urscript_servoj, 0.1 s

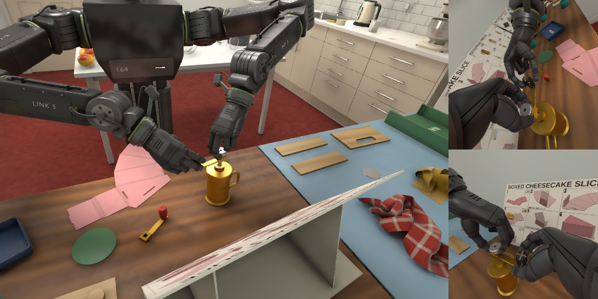R joints 84 32 -94 101 71 -29 73, 522 70 958, -23 67 -71, 94 33 0, 23, tips 13 22 105, 20 57 105, 5 58 105, -8 34 56, -18 33 51. L joints 116 49 -123 111 94 -38 11, 512 135 960, -1 3 -100, -66 75 3, 18, tips 12 -24 104, 20 -54 105, 5 -55 105, -8 -34 51, -18 -33 46. Torso joints 680. Base. Camera 957 -38 1316, -74 30 -59, 33 94 7
servoj([1.4632, 0.5583, -1.6388, 1.7609, 1.2469, -0.5067, 1.2795]) # right
rq_move(183) # right
set_thumb([0.013, 0.022, 0.105]) # right
set_index([0.020, 0.057, 0.105]) # right
set_middle([0.005, 0.058, 0.105]) # right
set_ring([-0.008, 0.034, 0.056]) # right
set_little([-0.018, 0.033, 0.051]) # right
servoj([2.0221, 0.8536, -2.1430, 1.9386, 1.6390, -0.6551, 0.1990]) # left
rq_move(198) # left
set_thumb([0.012, -0.024, 0.104]) # left
set_index([0.020, -0.054, 0.105]) # left
set_middle([0.005, -0.055, 0.105]) # left
set_ring([-0.008, -0.034, 0.051]) # left
set_little([-0.018, -0.033, 0.046]) # left
set_torso([0.680])
set_base([0.000, 0.000, 0.0000])

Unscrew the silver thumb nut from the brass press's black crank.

servoj([1.4622, 0.5586, -1.6391, 1.7611, 1.2436, -0.5063, 1.2814]) # right
rq_move(184) # right
set_thumb([0.012, 0.021, 0.105]) # right
set_index([0.020, 0.057, 0.106]) # right
set_middle([0.005, 0.057, 0.105]) # right
set_ring([-0.009, 0.034, 0.056]) # right
set_little([-0.018, 0.034, 0.050]) # right
servoj([2.0190, 0.7993, -2.1147, 2.0827, 1.1026, -0.9202, 1.2207]) # left
rq_move(246) # left
set_thumb([0.014, -0.038, 0.100]) # left
set_index([0.019, -0.047, 0.104]) # left
set_middle([0.005, -0.048, 0.103]) # left
set_ring([-0.008, -0.034, 0.049]) # left
set_little([-0.017, -0.034, 0.045]) # left
set_base([0.000, 0.000, 0.0001])
